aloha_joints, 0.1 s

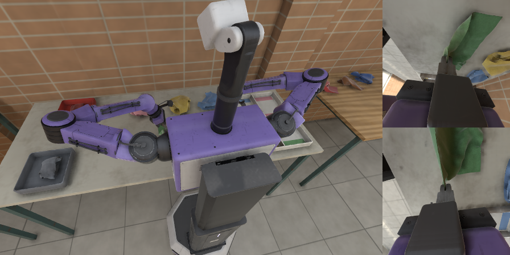R joints 119 60 54 136 -61 -74 1, 348 -150 933, -2 20 -98, 100 -2 -3, 2. L joints 116 70 53 136 -62 -62 161, 356 145 931, -1 -43 -90, 100 -5 1, 3. Torso joints 755. Base. Camera -283 189 1667, 63 -17 -76, -23 -97 3
[2.016, 1.216, 0.929, 2.366, -1.074, -1.086, 2.804, 0.03, 2.071, 1.048, 0.947, 2.375, -1.072, -1.284, 0.017, 0.02, 0.755, 0.000, 0.000, 0.000]

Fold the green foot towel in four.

[1.988, 1.171, 0.952, 2.284, -1.040, -1.084, 2.751, 0.00, 2.030, 0.964, 0.967, 2.235, -0.941, -1.307, -0.075, 0.00, 0.755, 0.000, 0.000, 0.001]
